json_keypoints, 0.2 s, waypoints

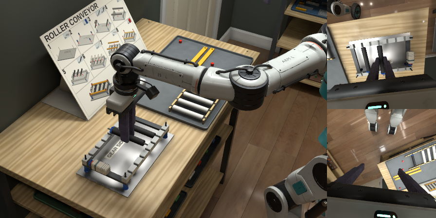R 440 33 1103, 0 0 -100, 0 100 0, 128. L 253 737 901, 0 0 -100, -53 85 0, 17. Base. Camera -530 1118 1732, 65 -41 -64, -51 -86 4
{"right": {"points": [439.5, 33.1, 1222.7, 439.5, -40.9, 1102.7, 439.5, 107.1, 1102.7]}, "left": {"points": [252.4, 737.3, 1020.6, 242.8, 752.8, 900.6, 262.2, 721.7, 900.6]}, "base": [0.0, 0.0, 0.000]}

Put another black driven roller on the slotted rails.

{"right": {"points": [439.5, 32.9, 1222.7, 439.5, -41.1, 1102.7, 439.5, 106.9, 1102.7]}, "left": {"points": [252.1, 737.2, 1008.6, 247.2, 745.7, 888.6, 257.8, 728.8, 888.6]}, "base": [-0.3, 0.0, 0.000]}
